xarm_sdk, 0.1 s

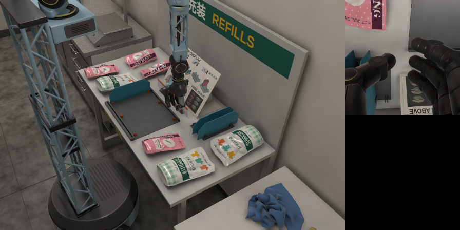R 464 -328 176, 0 8 -100, 9 99 8, 20, tips 0 -23 176, 30 21 178, 0 21 178, -30 21 178. Camera -361 -1431 1301, 44 61 -66, 81 -59 0
arm.set_servo_cartesian([464.0, -328.0, 175.7, 175.4, -0.2, 174.6])
arm.set_gripper_position(113)
arm.move_thumb(0.0, -23.1, 176.1)
arm.move_index(30.3, 20.5, 178.1)
arm.move_middle(0.0, 20.5, 177.9)
arm.move_ring(-30.3, 20.7, 178.2)

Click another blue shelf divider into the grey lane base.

arm.set_servo_cartesian([494.7, -374.2, 174.3, 176.0, 0.0, 174.6])
arm.set_gripper_position(112)
arm.move_thumb(0.0, -23.0, 176.2)
arm.move_index(30.3, 20.1, 178.1)
arm.move_middle(0.0, 20.4, 177.8)
arm.move_ring(-30.3, 20.8, 178.1)
